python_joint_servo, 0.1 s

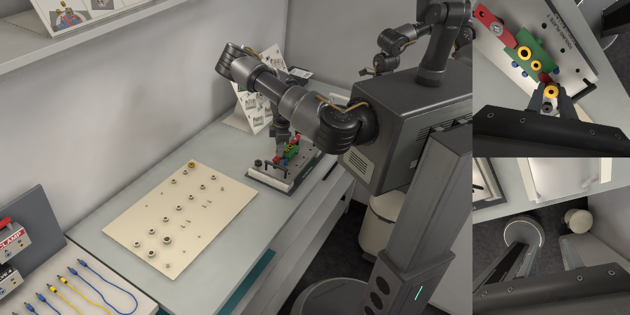R joints 108 37 -116 127 -70 3 -33, 428 -252 200, 0 0 -100, 50 -87 0, 44. L joints 101 21 -126 116 -57 -4 -113, 444 178 114, 0 0 -100, -92 40 0, 27. Torso joints 853. Base. Camera -552 832 1043, 70 -33 -63, -43 -90 0
right.servo_j([1.891, 0.650, -2.025, 2.214, -1.218, 0.054, -0.577])
right.gripper.move(0.044)
left.servo_j([1.760, 0.370, -2.195, 2.026, -0.992, -0.067, -1.974])
left.gripper.move(0.027)
torso.move(0.853)
base.move(0.000, 0.000, 0.000)

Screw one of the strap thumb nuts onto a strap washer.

right.servo_j([1.891, 0.649, -2.025, 2.214, -1.218, 0.054, -0.576])
left.servo_j([1.751, 0.379, -2.181, 2.029, -1.004, -0.078, -2.492])
left.gripper.move(0.000)
